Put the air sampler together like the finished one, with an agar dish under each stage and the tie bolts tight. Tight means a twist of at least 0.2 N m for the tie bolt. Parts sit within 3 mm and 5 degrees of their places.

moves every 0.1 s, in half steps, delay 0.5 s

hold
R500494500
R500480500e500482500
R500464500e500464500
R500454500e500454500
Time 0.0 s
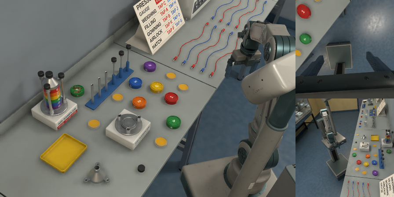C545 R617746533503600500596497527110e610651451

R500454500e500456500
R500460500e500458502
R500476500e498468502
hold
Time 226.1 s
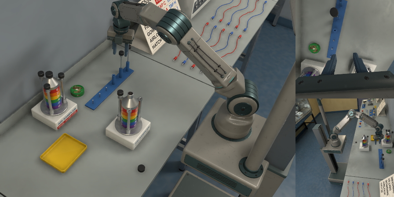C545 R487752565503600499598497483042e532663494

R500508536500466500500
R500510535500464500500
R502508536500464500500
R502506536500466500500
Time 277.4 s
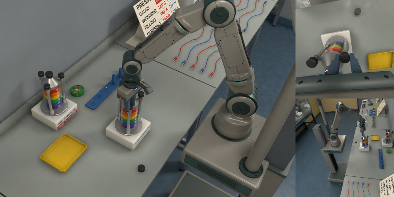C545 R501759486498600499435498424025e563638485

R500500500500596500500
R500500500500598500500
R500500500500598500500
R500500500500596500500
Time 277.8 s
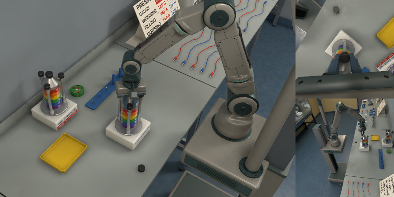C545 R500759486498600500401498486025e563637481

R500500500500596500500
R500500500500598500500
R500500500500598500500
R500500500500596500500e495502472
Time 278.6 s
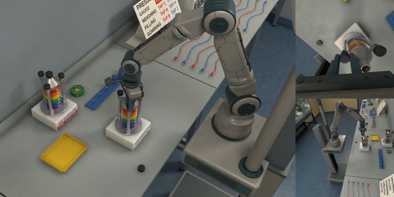C545 R498759487500600502473498596025e562638474

R500500500500596500500
R500498500500596500500
R500498500500596500500
R500498500500598500500
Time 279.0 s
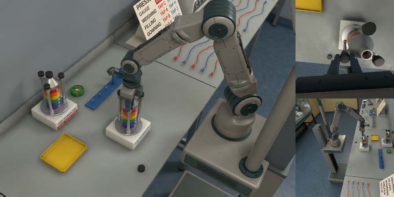C545 R498759488502600502543498590025e561638469

R500500500500598500500e494510466
R500500500500596500500
R500500500500596500500
R500500500500598500500
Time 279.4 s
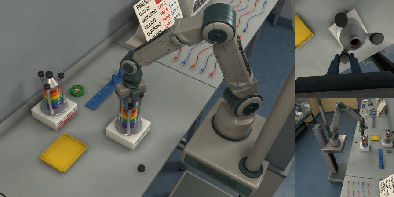C545 R499759489502600500591498541025e560639464

R500498500500598500500
R500498500500596500500
R500498500500596500500e489518457
R500498500500596500500
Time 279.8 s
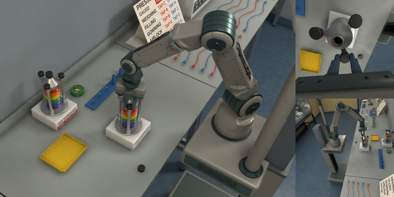C545 R500759489502600499596498471025e559641458

R500498500500598500500
R500498500500598500500
R500498500500596500500
R500498500500592500500
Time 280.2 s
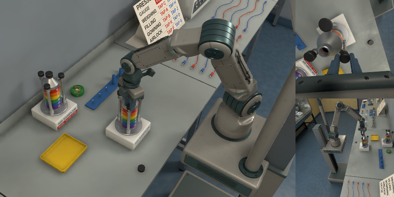C545 R501759488501600497553498415025e558643451

R500498500500576500500e489532455
R500498500500556500500e486540452
R500498500500530500500
hold
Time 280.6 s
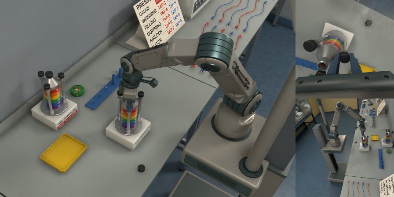C545 R501759487499600497484497401025e556648442

R500498500500502500500
hold
hold
R500498500500498500514
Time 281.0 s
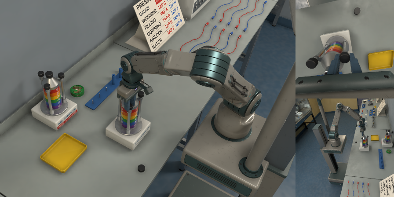C545 R501759486497600498438497422025e553654433

R500498500500498500509e496508490
hold
hold
hold
hold
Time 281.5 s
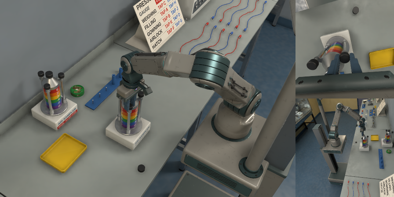C545 R501759486497600498436497423025e553655432

R502500500500498500500e499506492
R500500500500478500500e499508492
R500500500500454500500
R500498502500426500500
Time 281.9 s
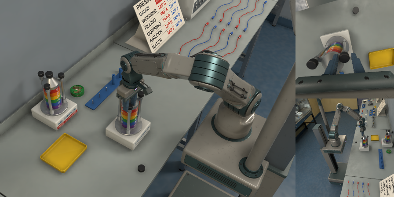C545 R500759486497600498437497422034e552656430

R502498502500404500500
R500500502500394500500e517456554
R500500500500392500500
R498498500500392500500
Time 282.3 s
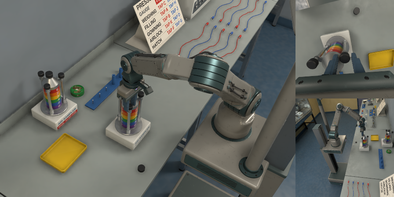C545 R501759486498600498442497419034e552657429

R500498500500392500500
R500498500500392500500
R500500500500392500500
R500500500500392500500
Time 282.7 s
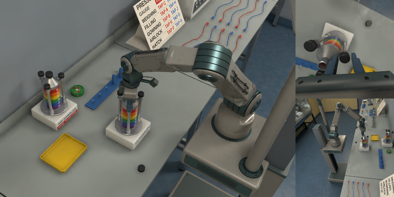C545 R501759487499600497503497400034e555651438

R502500500500392500500
R500500500498392500500e507488533
R500500500498392500500
R500500500500392500500
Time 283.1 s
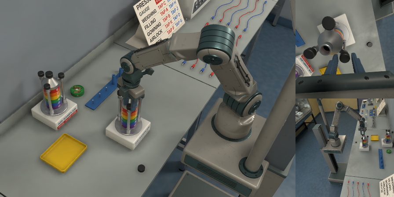C545 R501758488502600498574497432034e557644448

R500498500500392500500
R500498502500392500500
R500500502500392500500
R500500500500392500500
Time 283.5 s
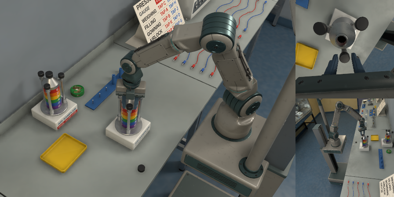C545 R500759489503600499600497506034e559641457

R502500500500392500500
R500500500500390500500e501496518
R500500500500390500500
R500500500500392500500
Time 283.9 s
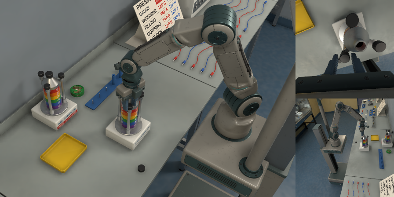C545 R499758488502600501565497576034e560639464

R500500500500392500500
R500500500500392500500
R500500500500392500500
R500500500500392500500
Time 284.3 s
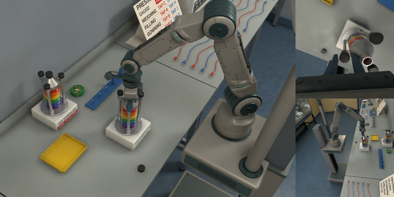C545 R498758487500600503491497600034e561638469

R500500502500392500500
R500500502500392500500e503500516
R500500500500392500500
R500500498500392500500
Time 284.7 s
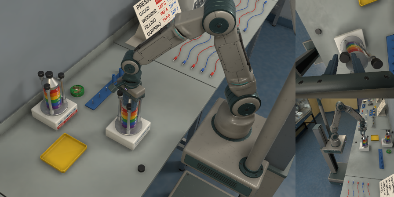C545 R499759486499600502422498563034e562638474

R500498500500392500500
R500500502500392500500
R500500500498396500500
R500500500498414500500
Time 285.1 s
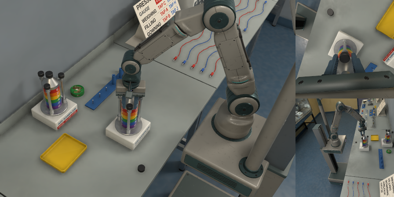C545 R500759486498600501401498488034e562637479

R500500502500438500500
R500500500500466500500
hold
hold
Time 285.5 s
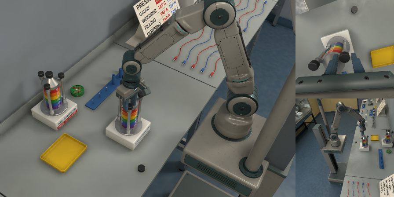C545 R501758487498600499440498420034e563638484

hold
R502500500
R502502500500500500487
R502502500
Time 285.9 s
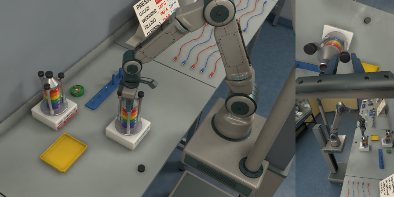C545 R501759487499600498483498401034e563638487

hold
hold
hold
hold
R500500500500504500500
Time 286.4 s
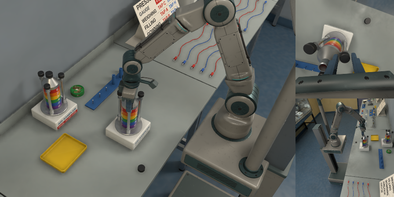C545 R501759487499600497484497401032e563638487

R502500500500520500500
R502500500500540500500
R502500500500566500500
R502500500500586500500
R502500500500596500500
R502500500500598500500
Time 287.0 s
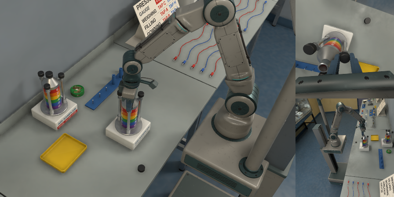C545 R501759487499600498481497402025e563638487

R502500500500598500500
R502500500500598500500
R502500500500598500500
R502500500500598500500
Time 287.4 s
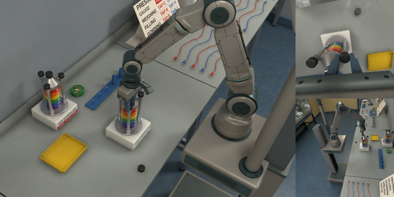C545 R501759486498600498435497424025e563638485

R502500500500598500500
R502500500500598500500
R502500500500598500500
R502500500500598500500
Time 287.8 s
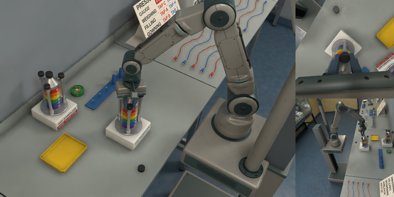C545 R500759486497600500401497485025e563637481

R502500500500598500500
R502500500500598500500
R502500500500598500500e496502474
R502500500500598500500
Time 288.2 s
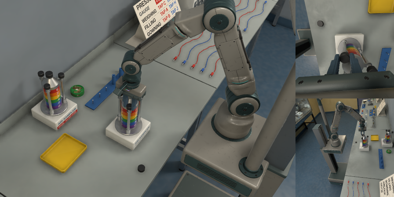C545 R499759486498600502416497554025e562637477

R502500500500598500500
R502500500500598500500
R502500500500598500500
R502500500500598500500
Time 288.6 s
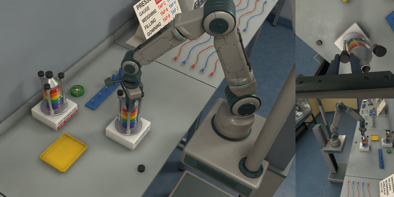C545 R498759487500600503472497596025e562638473

R502500500500596500500e495506470
R502500500500596500500
R502500500500598500500
R502500500500598500500
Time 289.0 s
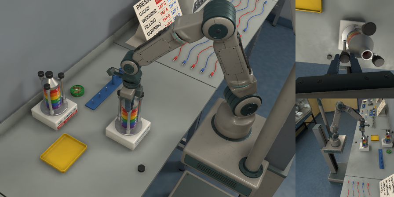C545 R498759488502600502542497591025e561638468

R502500500500596500500
R502500500500596500500
R502500500500598500500e494512464
R502500500500598500500
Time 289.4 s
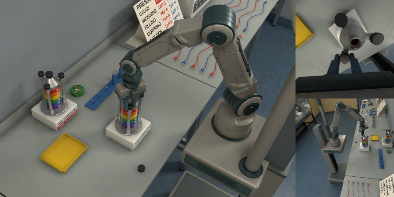C545 R499759489503600501591497540025e560639463

R502500500500596500500
R502500500500596500500
R502500500500596500500
R502500500500596500500e491522455
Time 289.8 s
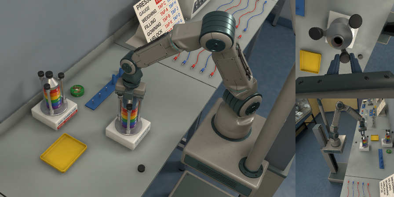C545 R500759489502600499595497470025e559641457

R502500500500598500500
R502500500500598500500
R502498500502596500500
R502498500502594498500
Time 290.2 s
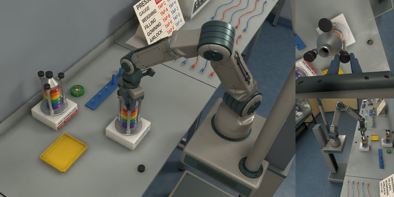C545 R501759488501600497553497415025e558644450

R502498500500578498500
R502498500500556500500e488528463
R502498500500530500500
hold
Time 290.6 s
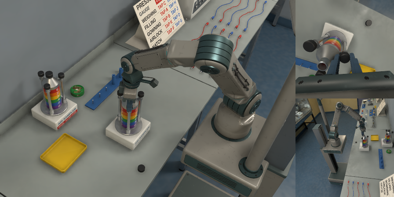C545 R501759487498600497484497401025e555649441

hold
R502498500500498500514e499508492
R502496500500498500509
hold
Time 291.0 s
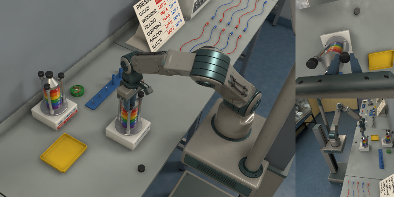C545 R501759486498600498438497422025e553654433

R500500500500496500500e497506494
R500500502500478500500e497508492
R500500500500454500500
R500500502500426500500
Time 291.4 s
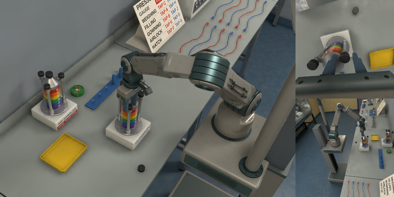C545 R501759486497600498436497423039e552656431

R500500502500404500500
R500500502500394500500e517458556
R500498500500390500500
R500498500500390500500
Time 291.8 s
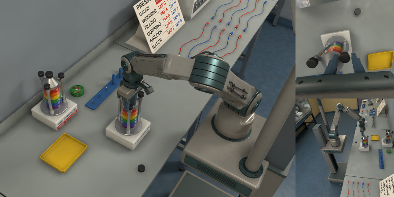C545 R501758486498600498445497416034e552657429

R500498500500392500500
R500500500500392500500
R500500500500392500500
R500500502500392500500
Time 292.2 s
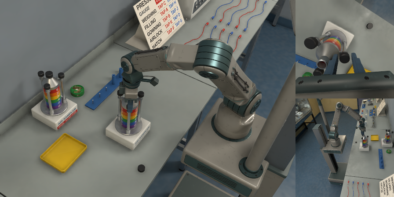C545 R501759487500600497512497401034e555650438

R500498500500392500500
R500498500500392500500e506488534
R500500500500392500500
R500500500500392500500
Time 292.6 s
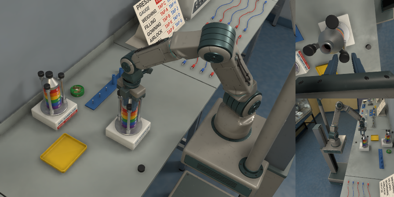C545 R501759488502600498580497440034e558644449

R500500500500392500500
R502500500500392500500
R500500500500392498500
R500500500500392498500
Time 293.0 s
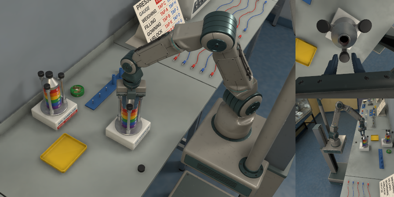C545 R500758489503600500599497516034e560641457

R500500502500392500500e503496520
R502500500500392500500
R500498500500392500500
R498498500500392500500
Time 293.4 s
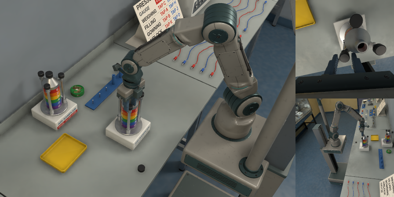C545 R499758488502600502557497582034e561639464

R500500500500392500500
R502500500500392500500
R500500500500392500500
R500500500500392500500
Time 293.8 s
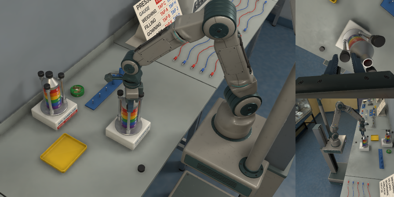C545 R499759487500600503481497598034e561638469

R500500500500392500500e503500516
R500500500500392500500
R500500500500392500500
R500500502500392500500
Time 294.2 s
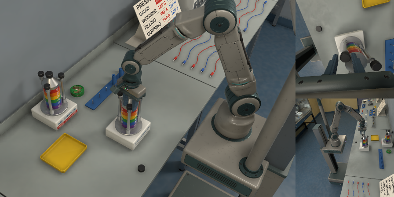C545 R499758486498600502416497555034e562637475

R500500502500392500500
R500500500500392500500
R500500500500394500500
R500500500500414500500e502500512
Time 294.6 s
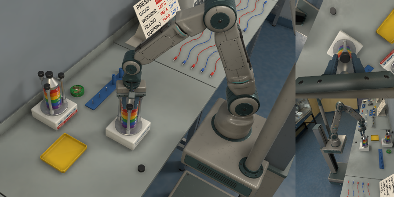C545 R500758486497600500402497478034e563637479

R500500500500438500500
R500500498500466500500
hold
hold
